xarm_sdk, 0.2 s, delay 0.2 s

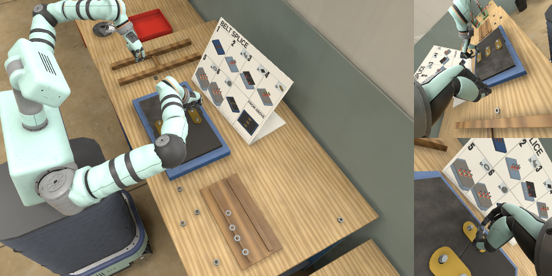R 588 4 925, -1 -1 -100, 99 13 -1, 8, tips 14 24 90, 15 51 91, 6 36 60. L 470 271 1004, -1 1 -100, -42 91 1, 0, tips 11 -40 102, 18 -37 104, 3 -41 105. Base. Camera 290 -717 1887, 25 50 -83, 90 -44 0
right.set_servo_cartesian([588.3, 4.0, 925.1, -179.5, 0.2, 97.8])
right.set_gripper_position(81)
right.move_thumb(14.5, 23.6, 90.1)
right.move_index(15.0, 51.3, 91.3)
right.move_middle(5.7, 36.4, 60.2)
left.set_servo_cartesian([470.5, 271.3, 1003.7, 179.3, -0.4, -155.1])
left.set_gripper_position(0)
left.move_thumb(10.6, -39.5, 102.4)
left.move_index(17.8, -37.0, 103.7)
left.move_middle(3.0, -41.1, 105.0)
base.move(0.0, 0.0, 0.0)

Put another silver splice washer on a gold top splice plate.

right.set_servo_cartesian([591.0, 17.9, 908.7, -180.1, 0.2, 98.2])
right.set_gripper_position(72)
right.move_thumb(14.3, 24.0, 89.8)
right.move_index(14.9, 50.4, 90.9)
left.set_servo_cartesian([470.5, 271.0, 1003.7, 179.4, -0.4, -155.1])
left.move_thumb(14.4, -47.0, 99.4)
left.move_index(17.0, -33.3, 101.9)
left.move_middle(3.6, -37.2, 103.0)
base.move(-0.1, 0.2, 0.0)
